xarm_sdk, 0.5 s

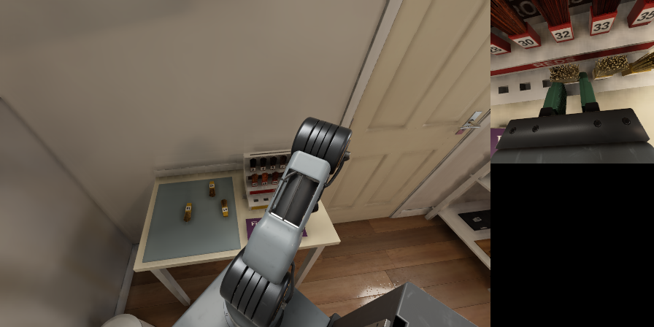R 211 -413 66, 54 -46 -70, -65 -76 0, 23. Base. Head -48 44. Camera -5 106 783, 48 -53 -70, -74 -67 0
arm.set_servo_cartesian([211.0, -412.9, 66.0, -179.7, -45.2, -40.6])
arm.set_gripper_position(207)
base.move(0.0, 0.0, 0.0)
head.move(-47.9, 44.3)

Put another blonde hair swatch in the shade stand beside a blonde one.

arm.set_servo_cartesian([211.1, -412.7, 59.6, -179.8, -45.3, -40.4])
arm.set_gripper_position(342)
base.move(0.1, -0.1, 0.0)
